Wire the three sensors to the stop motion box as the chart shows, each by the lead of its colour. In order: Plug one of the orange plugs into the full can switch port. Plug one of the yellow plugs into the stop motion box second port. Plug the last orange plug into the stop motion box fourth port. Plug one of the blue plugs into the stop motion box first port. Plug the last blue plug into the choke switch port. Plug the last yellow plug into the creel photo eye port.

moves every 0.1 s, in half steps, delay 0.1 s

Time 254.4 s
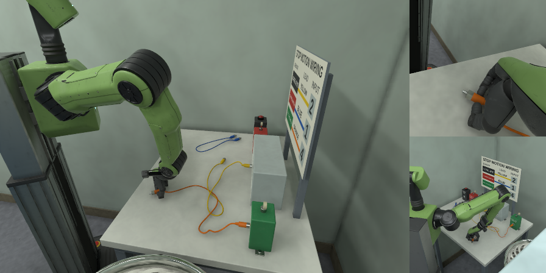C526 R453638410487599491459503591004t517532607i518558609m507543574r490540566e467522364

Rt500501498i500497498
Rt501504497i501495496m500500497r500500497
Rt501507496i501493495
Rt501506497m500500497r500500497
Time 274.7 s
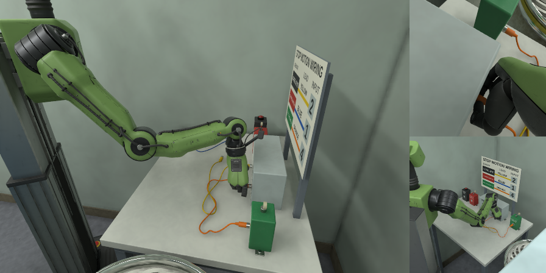C526 R530627405525589538486542410001t516535605i518557608m507545563r490544556e451577397

Rt503508496i502488493
hold
hold
hold
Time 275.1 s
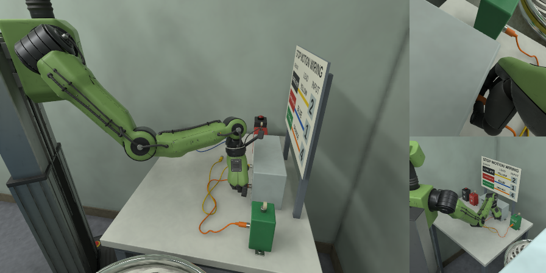C526 R530627405525589538486542410001t516535605i518557608m507545563r490544556e451577397

hold
hold
hold
hold
hold
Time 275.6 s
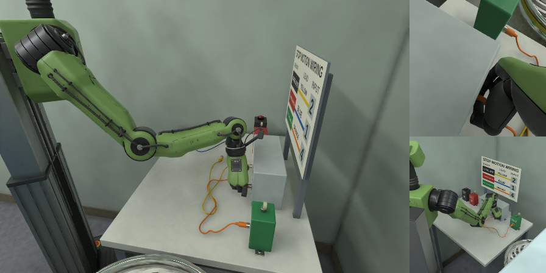C526 R530627405525589538486542410001t516535605i518557608m507545563r490544556e451577397

R510498501
R508498501
R504498502t504508497
R502498500
R502500500
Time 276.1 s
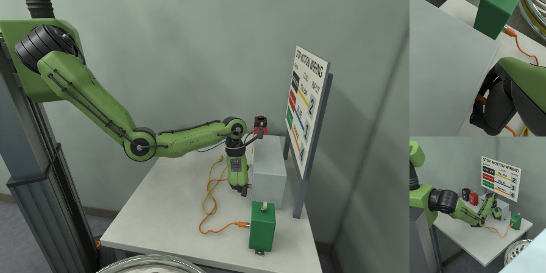C526 R530627405525589538486542410002t517534606i518557608m507545563r490544556e450577397

R500500500
R500502500
R500502500
hold
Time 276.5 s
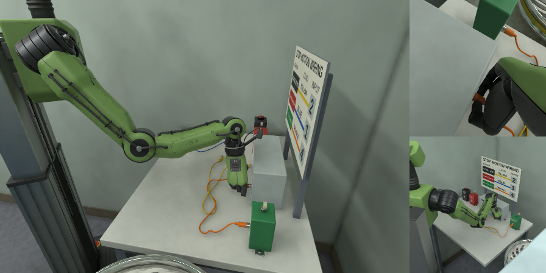C526 R530627405525589538486542410002t518534606i519557608m507545563r490544556e450577397

R500502500
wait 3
R498500500
R496500500
R494500503
hold
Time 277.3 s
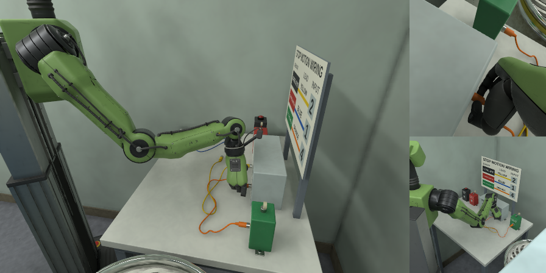C526 R530627405525589538487542410002t519534606i519557608m507545563r490544556e449578396

R494500503
hold
hold
Rt499509496
hold
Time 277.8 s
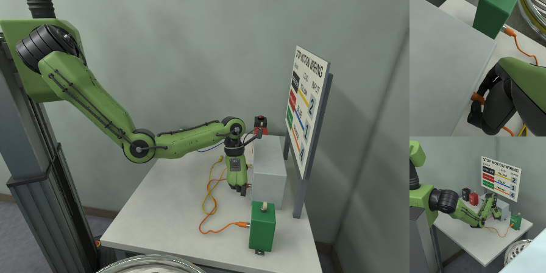C526 R530627405525589538487542410002t519534606i519556608m507545563r490544556e449578396

hold
R498498500
hold
hold
